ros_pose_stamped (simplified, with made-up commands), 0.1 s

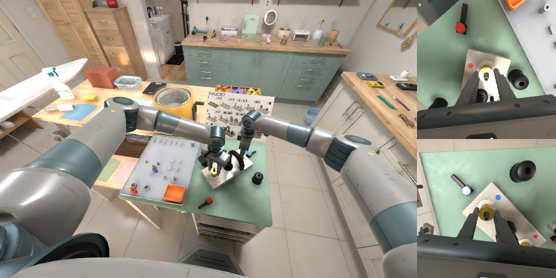R 662 -86 82, 0 0 -100, -98 18 0, 39. L 534 53 81, 0 0 -100, 42 91 0, 39. Base. Head 10 48. Camera 135 14 777, 66 12 -75, 17 -98 0
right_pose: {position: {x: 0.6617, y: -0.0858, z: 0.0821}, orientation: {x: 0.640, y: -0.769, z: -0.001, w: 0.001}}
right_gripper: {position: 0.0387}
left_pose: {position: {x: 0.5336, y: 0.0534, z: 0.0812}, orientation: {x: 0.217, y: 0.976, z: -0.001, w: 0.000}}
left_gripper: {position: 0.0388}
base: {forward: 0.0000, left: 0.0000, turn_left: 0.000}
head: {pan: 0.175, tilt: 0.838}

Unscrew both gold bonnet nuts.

right_pose: {position: {x: 0.6619, y: -0.0860, z: 0.0820}, orientation: {x: 0.701, y: -0.713, z: -0.002, w: 0.001}}
right_gripper: {position: 0.0287}
left_pose: {position: {x: 0.5335, y: 0.0541, z: 0.0813}, orientation: {x: -0.047, y: 0.999, z: -0.001, w: 0.000}}
left_gripper: {position: 0.0291}
